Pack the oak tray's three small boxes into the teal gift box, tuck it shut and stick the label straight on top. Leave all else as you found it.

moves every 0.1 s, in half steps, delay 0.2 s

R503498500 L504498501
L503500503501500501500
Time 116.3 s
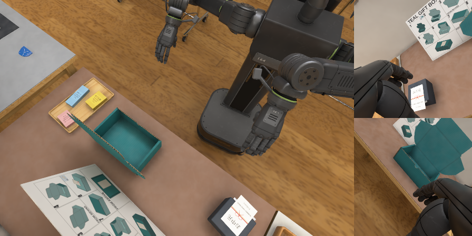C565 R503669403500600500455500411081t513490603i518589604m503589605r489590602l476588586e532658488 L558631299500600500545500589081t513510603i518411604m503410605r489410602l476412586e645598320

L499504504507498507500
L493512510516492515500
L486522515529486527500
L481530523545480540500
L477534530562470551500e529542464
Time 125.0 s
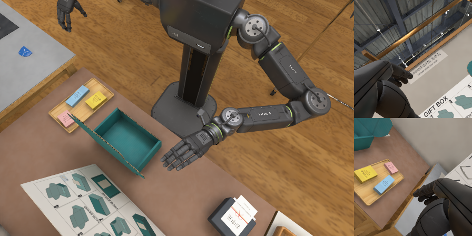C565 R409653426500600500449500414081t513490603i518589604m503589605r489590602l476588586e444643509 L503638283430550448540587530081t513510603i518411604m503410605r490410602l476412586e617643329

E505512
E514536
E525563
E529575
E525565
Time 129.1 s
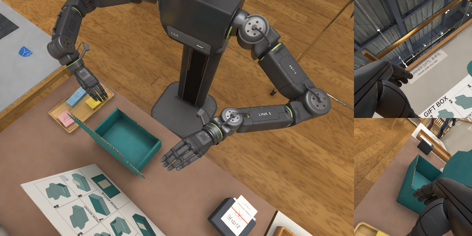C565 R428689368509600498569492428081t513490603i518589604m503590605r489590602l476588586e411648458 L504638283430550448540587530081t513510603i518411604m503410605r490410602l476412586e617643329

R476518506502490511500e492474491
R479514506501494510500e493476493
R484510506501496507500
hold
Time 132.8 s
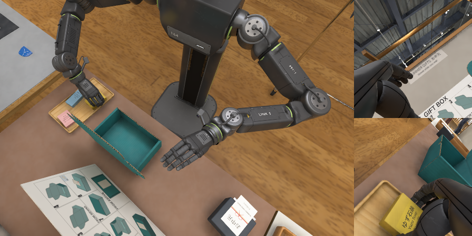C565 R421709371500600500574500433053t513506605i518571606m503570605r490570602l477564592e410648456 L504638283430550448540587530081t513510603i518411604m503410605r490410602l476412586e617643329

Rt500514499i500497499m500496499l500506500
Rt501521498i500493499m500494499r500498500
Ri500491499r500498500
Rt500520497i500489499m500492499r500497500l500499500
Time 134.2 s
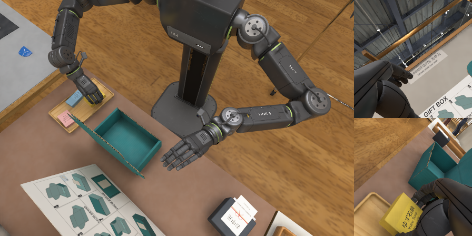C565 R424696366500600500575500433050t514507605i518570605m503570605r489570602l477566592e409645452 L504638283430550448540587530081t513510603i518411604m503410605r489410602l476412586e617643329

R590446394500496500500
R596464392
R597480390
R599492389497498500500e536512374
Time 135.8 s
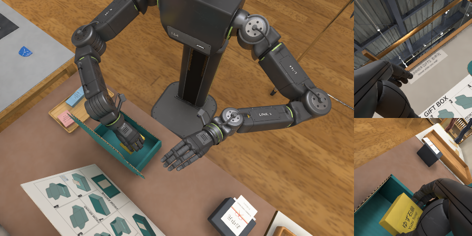C565 R470687313499600501579501438050t513507604i518570605m503570605r489570602l477566592e428649396 L504638283430550448540587530081t513510603i518411604m503410605r489410602l476412586e617642329

R500498503
R498498504
hold
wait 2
R496538496499500499500
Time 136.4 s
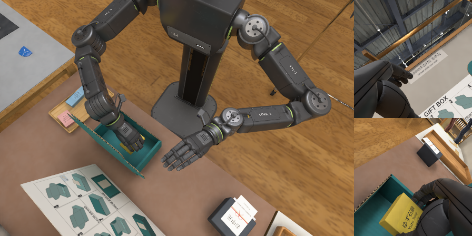C565 R470687313499600501579501438050t513507604i518570605m503570605r489570602l477566592e428649396 L504638283430550448540587530081t513510603i518411604m503410605r490410602l476412586e617642329

R493578490
R492606491
R494606497e521544502
R497588503e517536503
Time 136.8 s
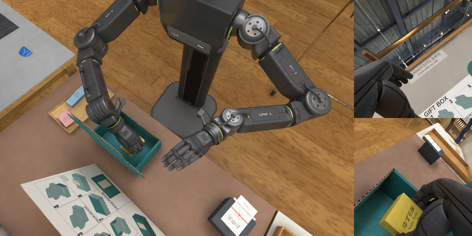C565 R469696312500600500579500438050t513507604i518570605m503570605r489570602l477566592e430653396 L504638283430550448540587530081t513510603i518411604m503410605r490410602l476412586e617642329

R498564504e513526502
R501538504e510516499
R500518503
hold
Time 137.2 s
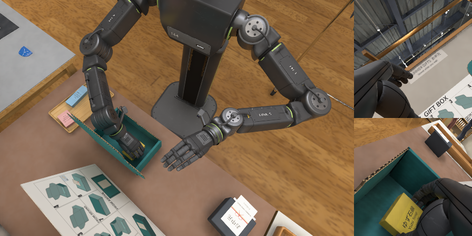C565 R468708312500600500579500438050t513507604i518570605m503570605r489570602l477566592e432658396 L504638283430550448540587530081t513510603i518411604m503410605r490410602l476412586e617643329

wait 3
Rt500510500i500495500m500496500r500498500
Rt500501500i500499500m500499500r500499500
Rt500499500i500501500m500501500r500501500l500501500
Rt500499500i500502500m500502500r500502500l500502500
Rt500499500i500503500m500503500r500503500l500503500
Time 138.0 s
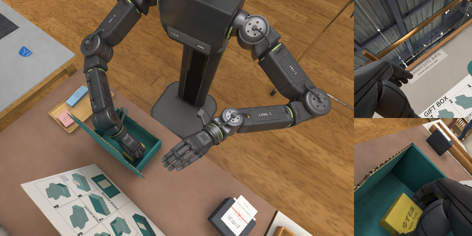C565 R468709312500600500579500438053t513505604i518571605m503570605r489570602l477566592e432658396 L504638283430550448540587530081t513510603i518411604m503410605r490410602l476412586e617643329

Rt500498500i500503500m500503500r500504500l500504500
Rt500495500i500505500m500505500r500506500l501507500
Rt500496500l501507499
Rt500498500
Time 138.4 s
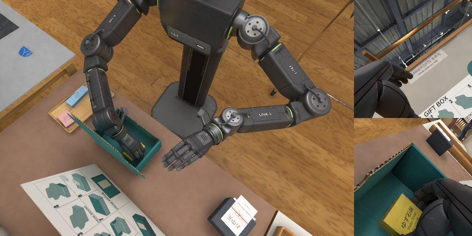C565 R468709312500600500579500438057t513504605i518574605m503574605r489574603l476570592e432658396 L504638283430550448540587530081t513510603i518411604m503410605r490410602l476412586e617643329

Rl500504499
R500486503
R498462504
R498428504
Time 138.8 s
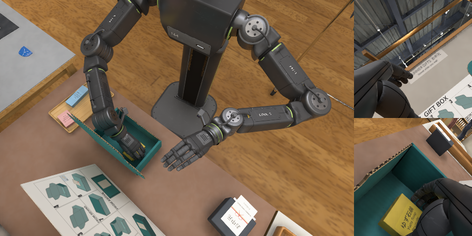C565 R468709312500600500579500438064t513501605i518577605m503577605r489577603l477576591e432658396 L504638283430550448540587530081t513510603i518411604m503410605r490410602l476412586e617643329

R498394504
R485386516
R462402538
R435434563e444470557
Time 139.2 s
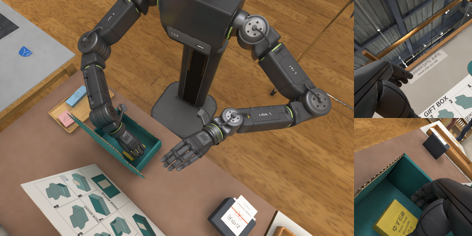C565 R468695312500600500579500438064t513501605i518577605m503577605r489578603l477577591e429653397 L504638283430550448540587530081t513510603i518411604m503410605r490410602l476412586e617643329

R412462582e438480580
R397480595501498499500
R390492602501494499500
R387498605501492499500
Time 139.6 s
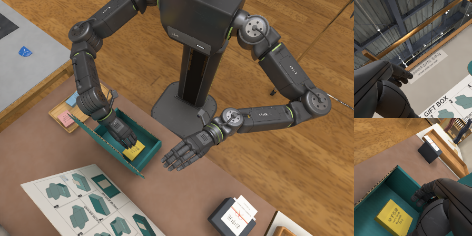C565 R456687323500600499579500438064t513501605i518577605m503577605r489578603l477577591e420649408 L504638283430550448540587530081t513510603i518411604m503410605r490410602l476412586e617642329

R386502606500492500500
R384504608500492500500
R384504608500492500500e469484599
R384510608e472470594
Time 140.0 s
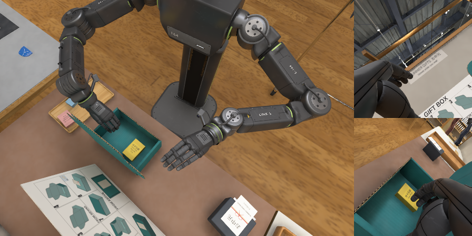C565 R438687339500600499581499441064t513501605i518577605m503577605r489578603l477577591e412649425 L504638283430550448540587530081t513510603i518411604m503410605r490410602l476412586e617642329

R383516606503494500500e478466588
R384520605
R386520603
R390520602
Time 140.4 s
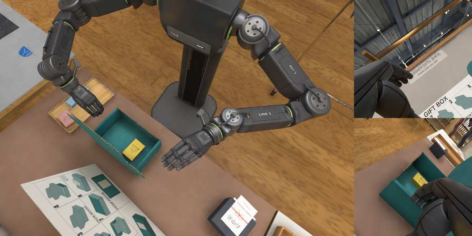C565 R420689355500600499583499444064t513501605i518577605m503577605r489578603l477577591e408644440 L504638283430550448540587530081t513510603i518411604m503410605r490410602l476412586e617643329

R393520602500498500500e498478562
R412518584e498478545
R444510557
hold
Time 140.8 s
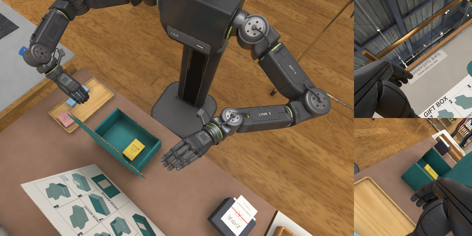C565 R405692369501600499583499445064t513501605i518577605m503577605r489578603l477577591e408641450 L504638283430550448540587530081t513510603i518411604m503410605r490410602l476412586e617643329

hold
hold
hold
hold
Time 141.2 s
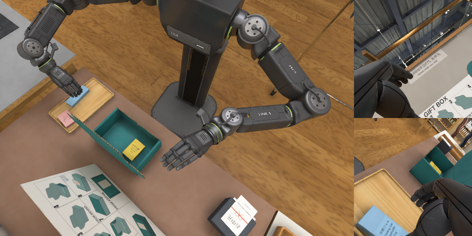C565 R400693374501600499584499445064t513501605i518577605m503577605r489578603l477577591e408640452 L504638283430550448540587530081t513510603i518411604m503410605r489410602l476412586e617643329

hold
hold
R503498500
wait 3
R500534508t500503500i500497500m500497500r500498500l500498501
R498564515501500501500m500499499r500497500
R498580518t500510501i500494501m500498500
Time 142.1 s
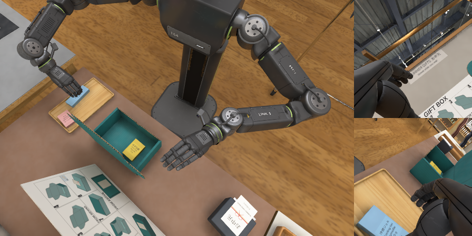C565 R400694374500600500584499445063t513501605i518577605m503576605r489577602l477577591e408640452 L504638283430550448540587530081t513510603i518411604m503410605r490410602l476412586e617643329

R499572517t500501500i500498500
R501558510t500507500i500496500m500497500
R503546506t500498499i500501500m500499500
R503530503i500502500
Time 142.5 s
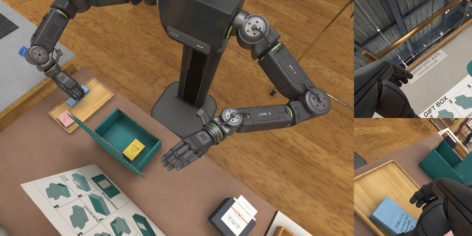C565 R399705377500600500584500445054t513507605i518572605m503574605r489575602l477575592e409644452 L503638283430550448540587530081t513510603i518411604m503410605r490410602l476412586e617643329

hold
hold
hold
hold
